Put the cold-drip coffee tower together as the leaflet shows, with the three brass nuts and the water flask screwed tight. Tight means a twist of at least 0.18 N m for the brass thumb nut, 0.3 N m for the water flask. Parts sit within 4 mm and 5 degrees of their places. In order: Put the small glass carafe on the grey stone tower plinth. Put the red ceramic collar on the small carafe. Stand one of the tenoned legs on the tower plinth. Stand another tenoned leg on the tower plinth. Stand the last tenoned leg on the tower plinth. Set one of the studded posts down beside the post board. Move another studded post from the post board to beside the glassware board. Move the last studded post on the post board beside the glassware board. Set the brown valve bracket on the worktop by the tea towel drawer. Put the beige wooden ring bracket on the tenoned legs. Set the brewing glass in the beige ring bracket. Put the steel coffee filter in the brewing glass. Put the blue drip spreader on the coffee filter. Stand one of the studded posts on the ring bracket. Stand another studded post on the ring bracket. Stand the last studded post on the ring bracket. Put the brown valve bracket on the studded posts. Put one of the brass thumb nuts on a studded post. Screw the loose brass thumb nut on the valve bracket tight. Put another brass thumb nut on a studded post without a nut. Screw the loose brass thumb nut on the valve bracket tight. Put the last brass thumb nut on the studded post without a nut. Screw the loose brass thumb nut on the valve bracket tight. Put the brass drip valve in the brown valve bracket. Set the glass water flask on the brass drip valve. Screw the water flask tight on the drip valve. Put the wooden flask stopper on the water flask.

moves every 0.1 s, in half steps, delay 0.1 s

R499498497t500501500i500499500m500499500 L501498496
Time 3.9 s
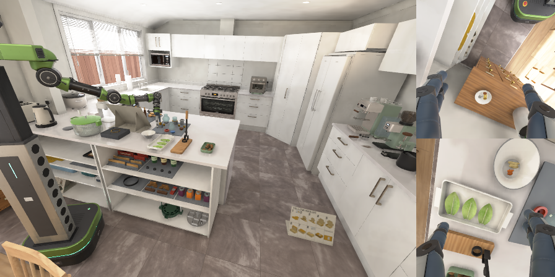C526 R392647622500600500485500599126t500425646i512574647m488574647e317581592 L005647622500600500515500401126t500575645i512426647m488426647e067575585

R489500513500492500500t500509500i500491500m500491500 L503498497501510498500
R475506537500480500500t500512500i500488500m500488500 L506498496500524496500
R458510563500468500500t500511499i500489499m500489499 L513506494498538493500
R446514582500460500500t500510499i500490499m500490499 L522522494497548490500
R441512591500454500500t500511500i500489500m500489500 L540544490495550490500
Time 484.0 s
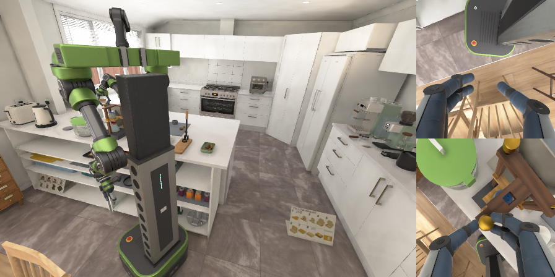C526 R273609633486597519578499562016t500482645i512517645m488514646e356593587 L356708449500600500577500436040t500529645i512472646m488472646e395607409

hold
R502500501
R502492501
R502488501
R502486501
Rt500522490i500482492m500480491
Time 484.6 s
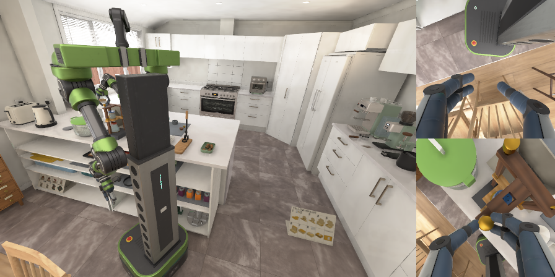C526 R273609634487597519578499562016t500482645i512516645m488514646e356593588 L356708449500600499577500436040t500529645i512472646m488472646e395607409

R505490498t500518493i500484494m500483493
hold
Rt500519492
hold
hold
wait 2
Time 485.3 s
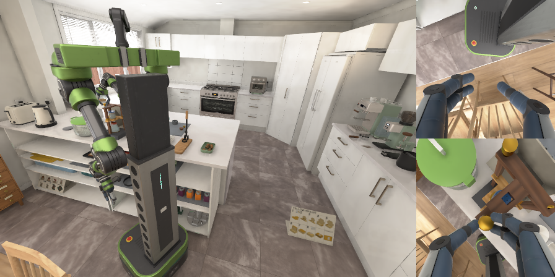C526 R273608634487597519578499562016t500482645i512517645m488514646e356592588 L356708449500600499577500436040t500529645i512472646m488472646e395607409

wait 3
R499504497495500496500
R497510497490500492500
R497516497488500491500
R499518497
R501514496496500499500
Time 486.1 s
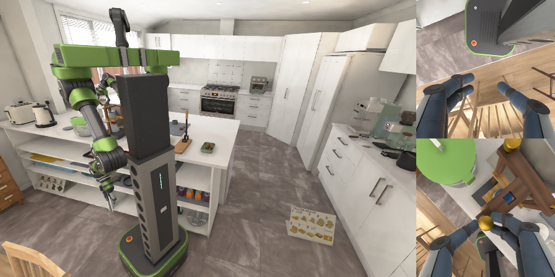C526 R273609633490598515578499562016t500482645i512517645m488514646e355590589 L356708449500600500577500436040t500529645i512472646m488472646e395607409

Rt500522491i500482493m500481491
R503512499t500525489i500480492m500479490
Rt500527486i500478490m500476488
hold
hold
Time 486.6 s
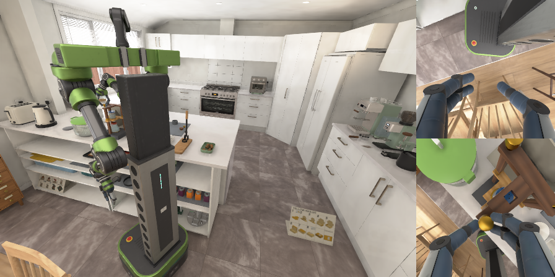C526 R273609633490599514578499562016t500482645i512516645m488514646e354590589 L356708449500600500577500436040t500529645i512472646m488472646e395607409

R503504499t500527487
R503496499
R503492499
R503490499
Rt500525489i500480492m500478490
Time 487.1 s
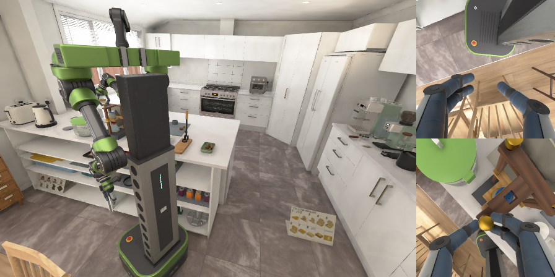C526 R273609633491599513578499562016t500482644i512517645m488514646e354590589 L356708449500600499577500436040t500529645i512472646m488472646e395607409

R503490497t500519493i500484494m500482492
R503492497m500483492
Ri500485494
hold
hold
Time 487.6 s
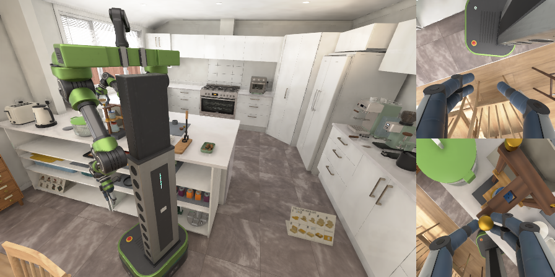C526 R273608633491599513578499562016t500482645i512517645m488513646e354589589 L356708449500600500577500436040t500529645i512472646m488472646e396607409

R501504503
R500510504498500499500
R502514505
R501516503
R503512499
hold
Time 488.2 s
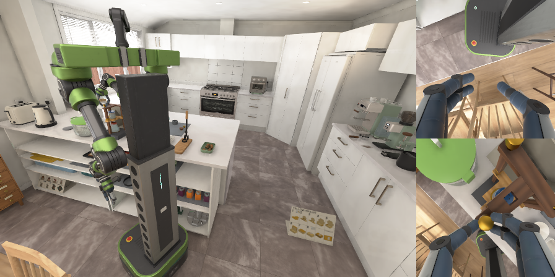C526 R273610634491599512578499562016t500482645i512517645m488513646e354589590 L356708449500600500577500436040t500529645i512472646m488472646e395607409

Rt500521491i500484494m500482492
Rt500524489i500481493m500480491
Rt500527487i500479491m500478489
Rt500528486i500478490m500477488
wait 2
R504504501500502500500
R504504501500514500500
R502504501500530500500
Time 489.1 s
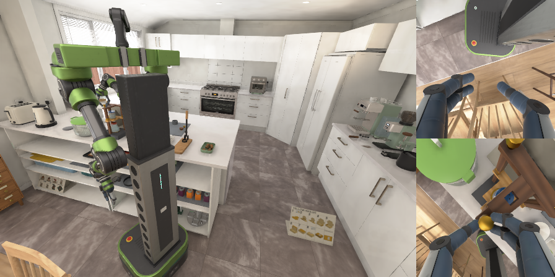C526 R273611634491599513578499562016t500482645i512517645m488513645e354589590 L356708449500600500577500436040t500529645i512472646m488472646e395607409

R501504498500540500500
R501504498500546500500
R501504498500548500500
R500504500500550500500
R500504500500550500500
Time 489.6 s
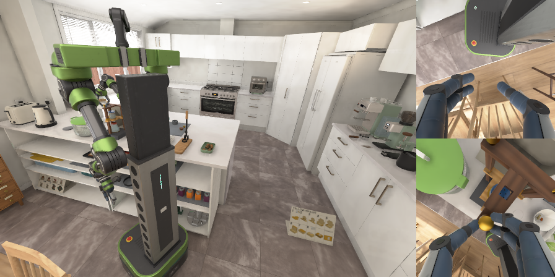C526 R272611634494599515592500539016t500482645i512517645m488513645e355592587 L356708449500600500577500436040t500529645i512472646m488472646e395607409

R500504500500550500500
R502504501500550500500
R502504501500550500500
R502504501500550500500
R500504500500550500500
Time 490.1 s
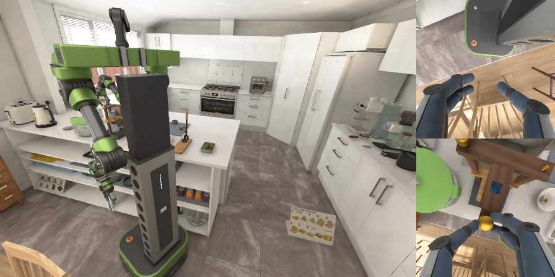C526 R272611634499599515600500507016t500482645i512517645m488513645e354594584 L356708449500600500577500436040t500529645i512472646m488472646e395607409

R502504501500550500500
R500504500500548500500
R502504501501548498500
R500504500501546498500t500521491i500483494m500482492
R502504501501536498500t500507498i500494499m500494498
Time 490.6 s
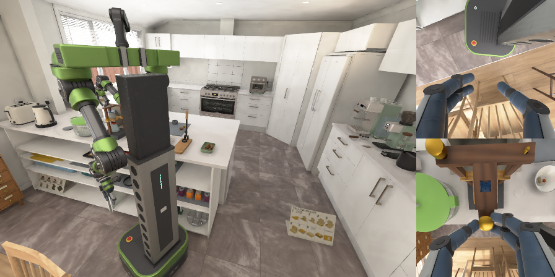C526 R272611634504599515597499475016t500482645i512517645m488513645e352594581 L356708449500600500577500436040t500529645i512472646m488472646e395607409

Rt500499500i500501500m500501500
R503504499t500498500i500502500m500502500
Rt500497500i500503500m500503500
Rt500496500i500503500m500503500
Rt500495500i500505500m500508500
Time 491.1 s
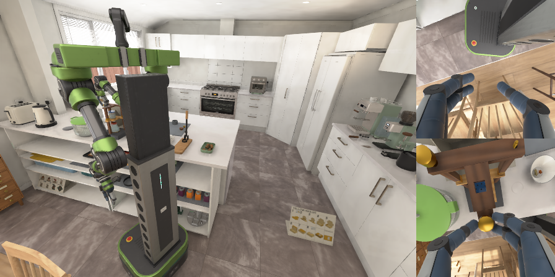C526 R272611634507599514593499463023t500479645i512520646m488517646e351593580 L356708449500600500577500436040t500529645i512472646m488472646e395607409

Rt500497500i500504500m500509500
Rm500506501
Ri500501501m500502501
hold
R503498499
R503496499499500502500
R504494501491500505500
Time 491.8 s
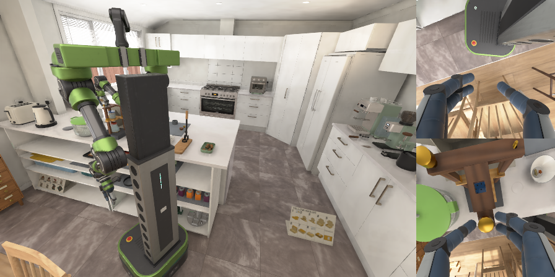C526 R272611634507599514593499463033t500475645i512524647m488525647e351593580 L356708449500600500577500436040t500529645i512472646m488472646e395607409

R506494502484500509500
R507494505479500511500
R506494507477492510500
R507496505481458505500t500499501
R506498502488414502500
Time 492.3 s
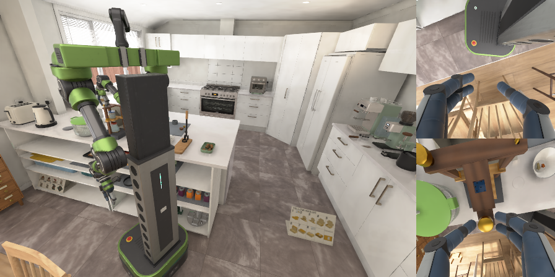C526 R272611635502600505593500464032t500475645i512524647m488525647e352593583 L356708449500600500577500436040t500529645i512472646m488472646e395607409

R504498500494380500500
R503496499497364501500
R500496500497358503500
R500496500497358503500
R500496500497364503500
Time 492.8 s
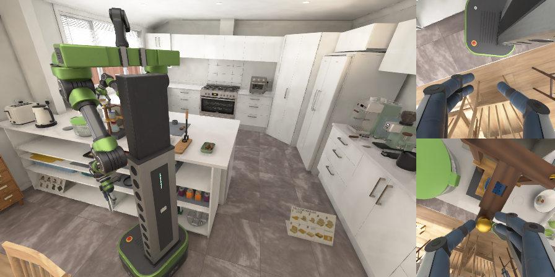C526 R273611635502600501594498534034t500474646i512524647m488525647e352585591 L356708449500600500577500436040t500529645i512472646m488472646e395607409

R501496498499374504500
R501496496499398504500t500506500i500495500m500492500
R502494494499432502500m500489500
R502496494t500506500i500495500m500495500
R503500497500486500500t500500499i500495500m500495500
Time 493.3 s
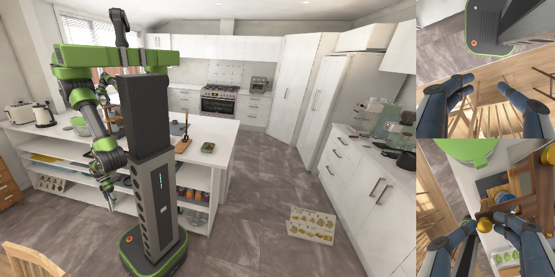C526 R272610635500600500543500590025t500478646i512521647m488519647e347564597 L356708449500600500577500436040t500529645i512472646m488472646e396607409

R503504497i500495500m500499500
R504508500500498500500t500507498i500497499m500495498
R503508499500514500500t500520493i500489495m500487495
R503506499500544500500t500529486i500482491m500479490
R504504500500576500500t500530484i500479490m500475488
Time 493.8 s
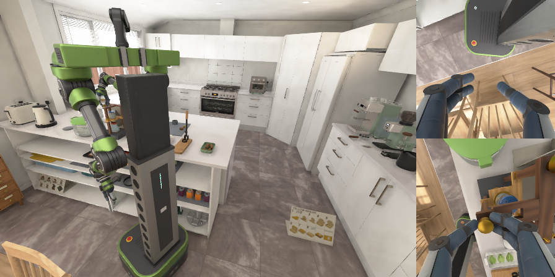C526 R272611635500600500538500593018t500481645i512515646m488517647e346561598 L356708449500600500577500436040t500529645i512472646m488472646e396607409

R504502500500604500500i500480491
R504502500500624500500t500528486m500474488
R503502497499638502500
R502502494499644502500
R502502494499648502500
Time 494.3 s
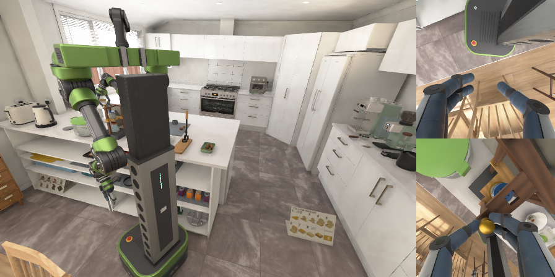C526 R272611635501600500586499551016t500483644i512514645m488517646e351581593 L356708449500600500577500436040t500529645i512472646m488472646e395607409

R501502496501646503500
R501500498501618503500
R501500498503574503500
hold
hold
